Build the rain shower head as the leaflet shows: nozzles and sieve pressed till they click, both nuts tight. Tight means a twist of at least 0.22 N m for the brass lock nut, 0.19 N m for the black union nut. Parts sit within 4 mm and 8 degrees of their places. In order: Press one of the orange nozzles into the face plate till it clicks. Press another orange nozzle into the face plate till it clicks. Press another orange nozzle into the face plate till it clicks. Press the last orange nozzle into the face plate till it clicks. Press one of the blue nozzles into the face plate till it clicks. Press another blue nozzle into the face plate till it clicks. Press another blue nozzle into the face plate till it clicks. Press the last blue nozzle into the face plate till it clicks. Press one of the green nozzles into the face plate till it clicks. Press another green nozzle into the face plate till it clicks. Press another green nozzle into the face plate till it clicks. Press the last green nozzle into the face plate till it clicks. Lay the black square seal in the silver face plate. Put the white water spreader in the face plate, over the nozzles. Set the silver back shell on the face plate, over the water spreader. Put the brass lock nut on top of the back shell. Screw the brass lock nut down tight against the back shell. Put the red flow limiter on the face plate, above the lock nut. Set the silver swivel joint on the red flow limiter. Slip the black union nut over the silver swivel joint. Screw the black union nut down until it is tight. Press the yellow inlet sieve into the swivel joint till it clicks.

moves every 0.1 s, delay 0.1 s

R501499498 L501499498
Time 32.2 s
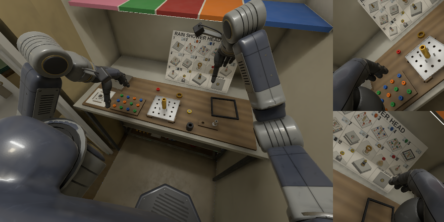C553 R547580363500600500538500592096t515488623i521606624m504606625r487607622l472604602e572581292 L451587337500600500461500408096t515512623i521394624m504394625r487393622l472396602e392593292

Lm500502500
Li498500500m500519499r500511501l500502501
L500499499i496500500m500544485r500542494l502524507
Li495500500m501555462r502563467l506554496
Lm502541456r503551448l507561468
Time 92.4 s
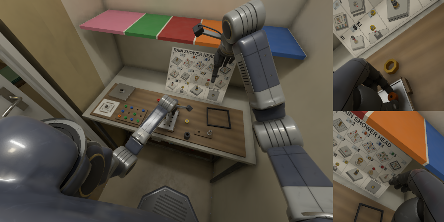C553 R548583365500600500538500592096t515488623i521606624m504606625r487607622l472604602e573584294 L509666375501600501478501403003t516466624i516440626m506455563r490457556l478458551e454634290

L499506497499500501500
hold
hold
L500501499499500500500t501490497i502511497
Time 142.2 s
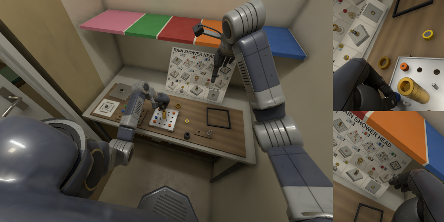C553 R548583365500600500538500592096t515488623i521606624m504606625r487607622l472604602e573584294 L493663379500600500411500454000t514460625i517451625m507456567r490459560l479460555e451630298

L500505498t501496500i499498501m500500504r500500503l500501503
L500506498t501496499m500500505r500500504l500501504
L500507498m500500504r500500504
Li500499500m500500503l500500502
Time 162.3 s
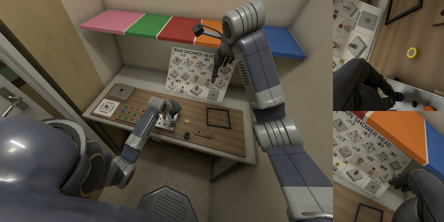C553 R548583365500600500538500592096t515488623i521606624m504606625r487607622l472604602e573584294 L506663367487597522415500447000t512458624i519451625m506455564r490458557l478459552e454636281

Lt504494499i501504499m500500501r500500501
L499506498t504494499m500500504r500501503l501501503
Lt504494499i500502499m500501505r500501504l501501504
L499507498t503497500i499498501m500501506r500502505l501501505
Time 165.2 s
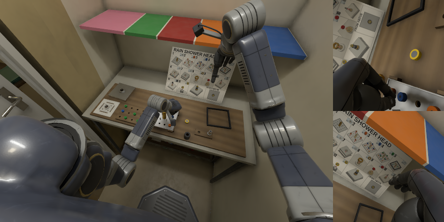C553 R548583365500600500538500592096t515488623i521606624m504606625r487607622l472604602e573584294 L506660367486597522415500447000t512459625i517451625m506457571r490460563l479461557e454636282

Lm500500503r500500502l500500502
Lm500500504r500501503l500501503
Lm500500503r500500502
Lr500500502
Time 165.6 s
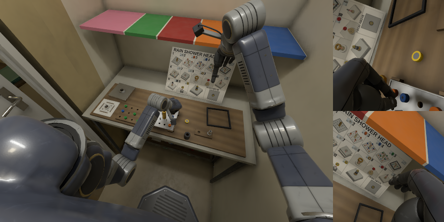C553 R548583365500600500538500592096t515488623i521606624m504606625r487607622l472604602e573584294 L507658367486597522415500447000t513461626i517451625m506457573r490460564l479461558e454636283

Lt502496499m500500501l500500501
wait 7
L500487499
L499475499t502500499i499495501
L494471499t502508500i498484503
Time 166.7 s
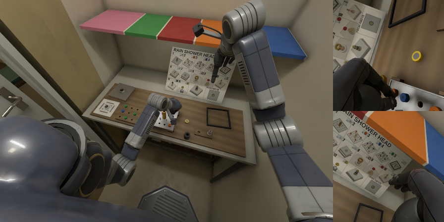C553 R548583365500600500538500592096t515488623i521606624m504606625r487607622l472604602e573584294 L506656367486597522415500447000t513461626i517450625m506457574r490460566l479461559e454635283

L487475499501499500500t502514500i498481501
L474485501501498501500t501514499i498483500
L462496503501498501500i499487499
L458501505502498501500i500495499
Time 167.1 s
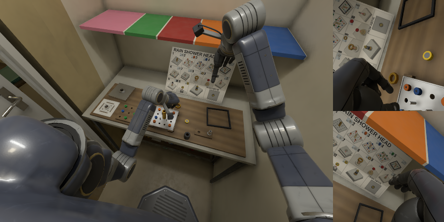C553 R548583365500600500538500592096t515488623i521606624m504606625r487607622l472604602e572584294 L502646367486596523416501446008t515470625i515437627m506457574r490460566l479461559e454635285

L459500506502499502500
L459498506502499502500
L459497505502498501500
L458499503501498501500
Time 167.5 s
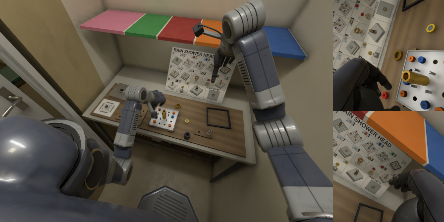C553 R548583365500600500538500592096t515488623i521606624m504606625r487607622l472604602e573584294 L482646371483595525417500444018t515476624i515430626m506457574r490460566l479461559e452636282

L457502502502498502500
L458506502502498502500
L459509503502497502500
L460511506503497502500
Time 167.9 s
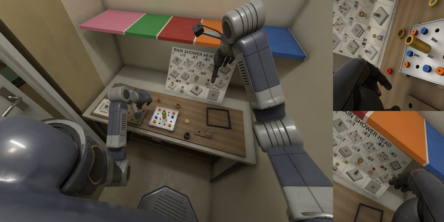C553 R548583365500600500538500592096t515488623i521606624m504606625r487607622l472604602e573584294 L463647372481594527419500442018t515476624i515430626m506457574r490460566l479461559e450636279

L461512509503497502500
L461513508503498502500
L460514506503498503500
L461513506503497502500
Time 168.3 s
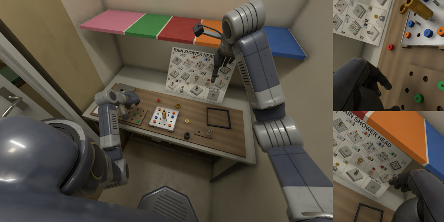C553 R548583365500600500538500592096t515488623i521606624m504606625r487607622l472604602e573584294 L445653376477593530421501439018t515476624i515430626m506457574r490460566l479461559e449636279

L463512506502497502500
L472514504502498502500
L483515501
L493509499
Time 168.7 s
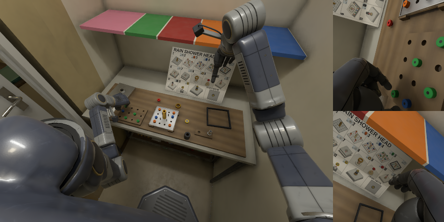C553 R548583365500600500538500592096t515488623i521606624m504606625r487607622l472604602e573584294 L429659379474591532423500436018t515476624i515430626m506457574r490460566l479461559e447636281

L499502498
hold
hold
hold
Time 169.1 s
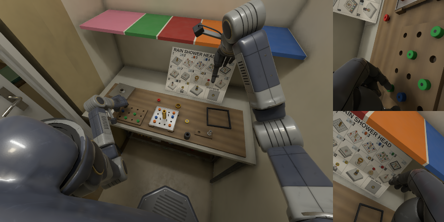C553 R548583365500600500538500592096t515488623i521606624m504606625r487607622l472604602e573584294 L427662379473591532424500436018t515476624i515430626m506457574r490460566l479461559e447636280

L501502499
L501504499
L501504499
L501504499
L501504499
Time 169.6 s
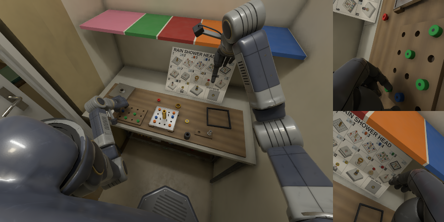C553 R548583365500600500538500592096t515488623i521606624m504606625r487607622l472604602e573584294 L427663379473591532424500436018t515476624i515430626m506457574r490460566l479461559e448636280

L500503499
L500503499
L501503499
L501502499
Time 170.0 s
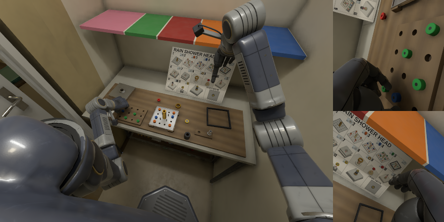C553 R548583365500600500538500592096t515488623i521606624m504606625r487607622l472604602e573584294 L427666379473591532424500436018t515476624i515430626m506457574r490460566l479461559e448636280

L501501499
hold
L500501498
hold
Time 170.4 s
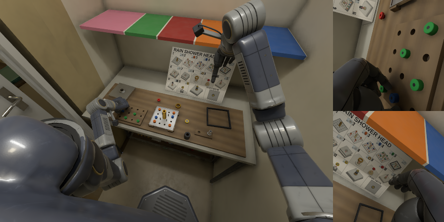C553 R548583365500600500538500592096t515488623i521606624m504606625r487607622l472604602e573584294 L427667379473591532424500436018t515476624i515430626m506457574r490460566l479461559e448636279

L500499499
hold
hold
hold
Li499499499
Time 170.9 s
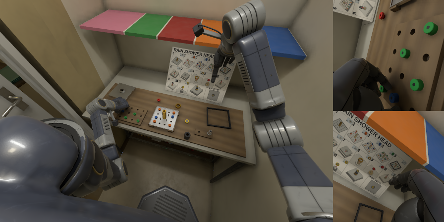C553 R548583365500600500538500592096t515488623i521606624m504606625r487607622l472604602e573584294 L427667379473591532424500436018t515477624i515430625m506457574r490460566l479461559e448636279

hold
Lt500498501i499503500
Lt500496500i500503500
L500498498t500495500i500504500
Lt501494500i501505500
hold
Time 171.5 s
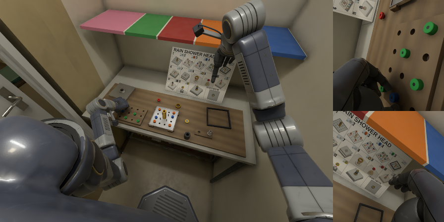C553 R548583365500600500538500592096t515488623i521606624m504606625r487607622l472604602e573584294 L427666379473591532424500436013t515473624i515433625m506457574r490460566l479461559e448636279

Lt500496500i500504500
Lt500495500i500504500
Lt500495500i500504500
Lt500495500i501505500
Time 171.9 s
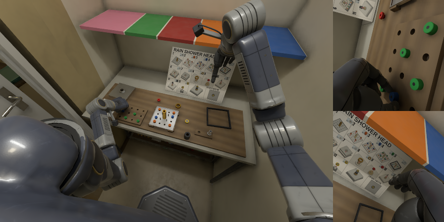C553 R548583365500600500538500592096t515488623i521606624m504606625r487607622l472604602e573584294 L427666379473591532424500436005t515467625i515437625m506457574r490460566l479461559e448636279

Lt500498499i500502499
Lt501494498i501506498m500500499r500500499l500500499
Lt501489496i501510496m500500497r500500497l501500497
hold
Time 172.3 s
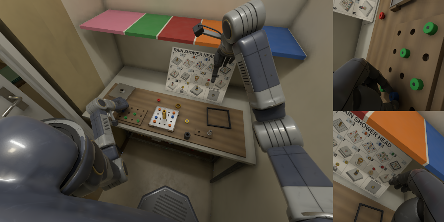C553 R548583365500600500538500592096t515488623i521606624m504606625r487607622l472604602e573584294 L427666379473591532424500436004t515466625i516439625m506457573r490460565l479461559e448636279

Lm500500497r500500497
Li501509498m500500497r500500497l500500498
Lm500500497l500500498
Lm500500497r500500497l500500498
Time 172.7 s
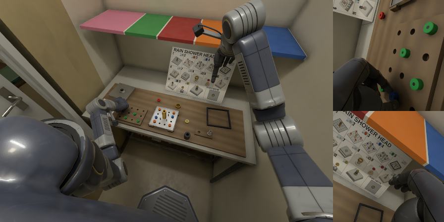C553 R548583365500600500538500592096t515488623i521606624m504606625r487607622l472604602e573584294 L427666379473591532424500436003t515466624i515439625m507456569r490460561l479461556e448636279

Li502510497m500500497r500500497l500499498
hold
Lm500500497r500499498l500499498
hold
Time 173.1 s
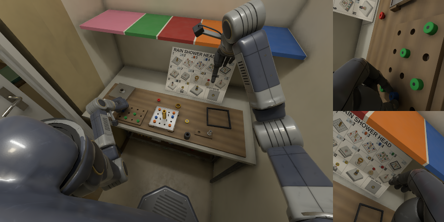C553 R548583365500600500538500592096t515488623i521606624m504606625r487607622l472604602e573584294 L427666379473591532424500436003t515466624i516439626m507456566r490460558l479460553e448636279

hold
L501497499m500499498r500499498l500499499
L501495499
L501493499
L501492498r499498499
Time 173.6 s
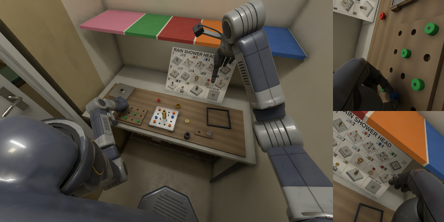C553 R548583365500600500538500592096t515488623i521606624m504606625r487607622l472604602e573584294 L427666379473591532424500436003t515466624i516439626m507455563r490458556l478459551e448636279

L502487498
L505483496
L517486492
L529492486
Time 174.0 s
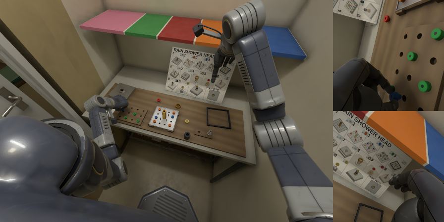C553 R548583365500600500538500592096t515488623i521606624m504606625r487607622l472604602e573584294 L428660378473591533424500436003t515466624i516439626m507455563r490457556l478459551e448636280

L535496484
L537497484
L536498485
L535499486
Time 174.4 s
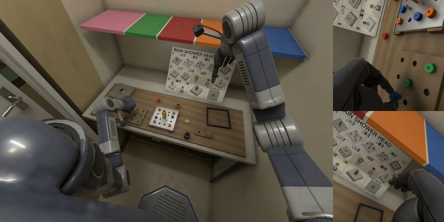C553 R548583365500600500538500592096t515488623i521606624m504606625r487607622l472604602e573584294 L442658372473591533424500436003t515466624i516439626m507455563r490457556l478459551e452637272

L536499486
L538499486
L539499485
L538499484
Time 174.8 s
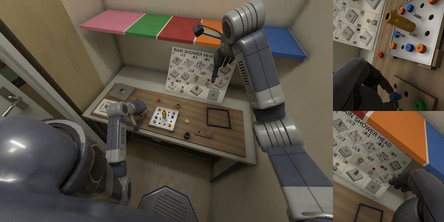C553 R548583365500600500538500592096t515488623i521606624m504606625r487607622l472604602e573584294 L456658367473591532424500435003t515466624i516439626m507455563r490457556l478459551e454638264

L537499485
L536499486
L535500486
L535501486
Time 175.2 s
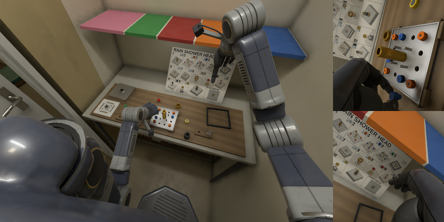C553 R548583365500600500538500592096t515488623i521606624m504606625r487607622l472604602e573584294 L475658361473591533424500435003t515466624i516439626m507455563r490457556l478459551e453637259

L536501486
L536501486
L526507489
L513512493
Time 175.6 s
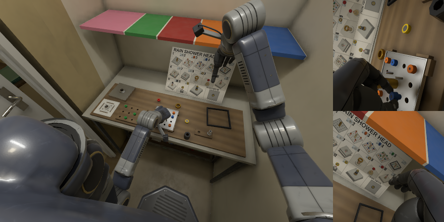C553 R548583365500600500538500592096t515488623i521606624m504606625r487607622l472604602e573584294 L491659355473591532424500435003t515466624i516439626m507455563r490457556l478459551e452637258

L505510496
hold
hold
Lt502491498
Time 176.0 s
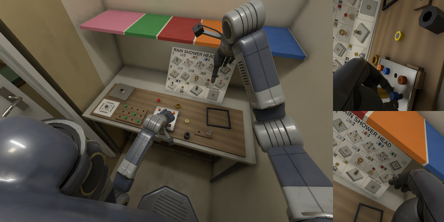C553 R548583365500600500538500592096t515488623i521606624m504606625r487607622l472604602e573584294 L494662353473591533424500436003t515466624i516439626m507455563r490457556l478459551e451637257

hold
hold
L499500499
L499500500
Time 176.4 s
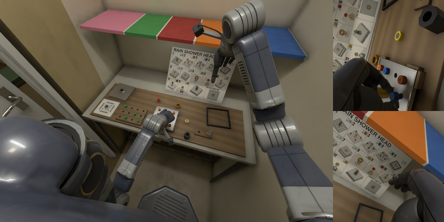C553 R548583365500600500538500592096t515488623i521606624m504606625r487607622l472604602e573584294 L494662353473591532424500436003t516466625i516439625m507455563r490457556l478459551e451637257

hold
hold
hold
L500500500
L501501500
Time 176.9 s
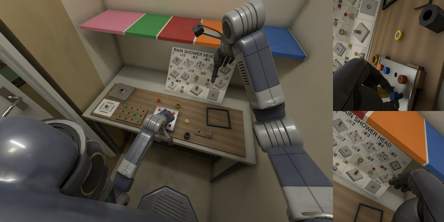C553 R548583365500600500538500592096t515488623i521606624m504606625r487607622l472604602e573584294 L494663353473591532424500436003t516466625i516439625m507455563r490457556l478459551e451637257

hold
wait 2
L500499500
L500500501
hold
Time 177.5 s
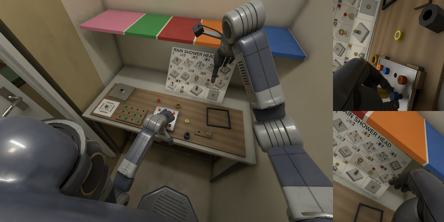C553 R548583365500600500538500592096t515488623i521606624m504606625r487607622l472604602e573584294 L494663354473591533424500436003t516466625i516439625m507455563r490457556l478459551e451637257

L499501499
L499502499
Lt500491497
L500502499
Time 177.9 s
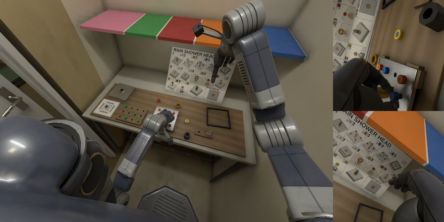C553 R548583365500600500538500592096t515488623i521606624m504606625r487607622l472604602e573584294 L494664354473591533424500436003t516466625i516440625m507455563r490457556l478459551e451637257

hold
L500502499
L500503499
L500503499
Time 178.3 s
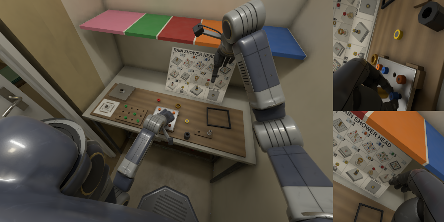C553 R548583365500600500538500592096t515488623i521606624m504606625r487607622l472604602e573584294 L494664354473591533424501436003t515465624i516439625m507455563r490457556l478459551e451637257

L500499499
hold
hold
hold
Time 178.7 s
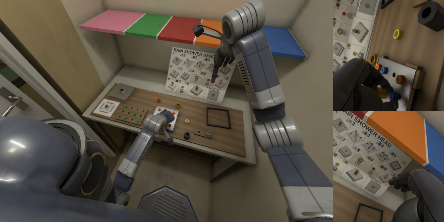C553 R548583365500600500538500592096t515488623i521606624m504606625r487607622l472604602e573584294 L494664354473591532424500436003t515465624i516439625m507455563r490457556l478459551e451637257

hold
hold
L500499498
hold
L500499498
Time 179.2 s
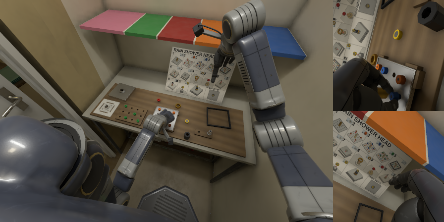C553 R548583365500600500538500592096t515488623i521606624m504606625r487607622l472604602e573584294 L494664354473591532424500436003t515465624i516439625m507455563r490457556l478459551e451637257

L501499498
hold
L500499498
hold
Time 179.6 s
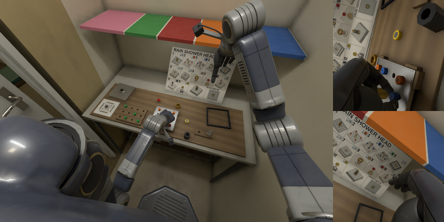C553 R548583365500600500538500592096t515488623i521606624m504606625r487607622l472604602e573584294 L495664354473591532424500436003t515465624i516439625m507455563r490457556l478459551e451637257

hold
L500500499t502489497i501512496
L500502499t503483494i503518493
L499504499t503482494i503519493
